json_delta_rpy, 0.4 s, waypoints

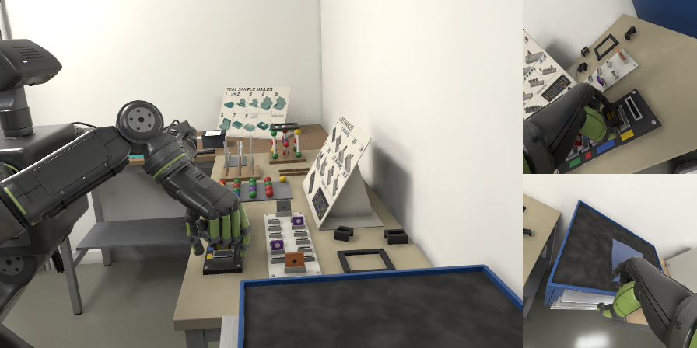R 492 -401 241, 0 1 -100, 93 -36 0, 36, tips 15 12 124, 15 81 125, 7 44 74, -10 40 66, -21 39 60. L 460 31 52, 0 0 -100, -100 0 0, 24, tips 13 -19 124, 15 -72 125, 7 -45 63, -10 -43 56, -22 -41 51. Base. Camera 557 -1056 558, 1 96 -29, 100 -3 -6

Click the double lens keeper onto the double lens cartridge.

{"right": {"position": {"x": 0.2, "y": 0.4, "z": 0.5}, "thumb": {"thumb_x": -0.4, "thumb_y": 0.3, "thumb_z": 0.0}, "index": {"index_x": 0.0, "index_y": -0.2, "index_z": 0.0}, "middle": {"middle_x": 0.0, "middle_y": 0.1, "middle_z": -0.7}, "ring": {"ring_x": -0.1, "ring_y": 0.2, "ring_z": -0.1}, "little": {"little_x": 0.3, "little_y": 0.0, "little_z": 0.1}}, "left": {"position": {"x": -0.5, "y": 0.6, "z": 4.2}, "rotation": {"roll": 0.1, "pitch": 0.1, "yaw": 0.0}, "grip": 0.09, "thumb": {"thumb_x": 2.5, "thumb_y": -25.1, "thumb_z": -6.0}, "index": {"index_x": 3.6, "index_y": 23.6, "index_z": -6.0}, "ring": {"ring_x": -0.2, "ring_y": -0.3, "ring_z": -0.2}, "little": {"little_x": 0.7, "little_y": 0.9, "little_z": 0.7}}}
